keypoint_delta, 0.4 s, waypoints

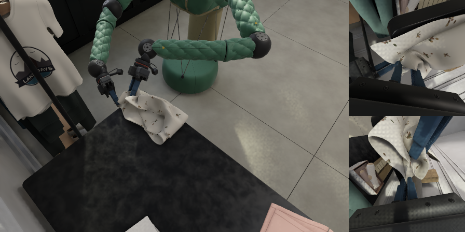R -245 845 623, 54 22 -81, 12 -98 -18, 5. L -180 804 648, -36 58 -73, 52 -53 -67, 22. Camera 1680, 1 84 55, 100 -2 0

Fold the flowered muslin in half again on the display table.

R500500500501496498500506500 L509487512500501500500501500
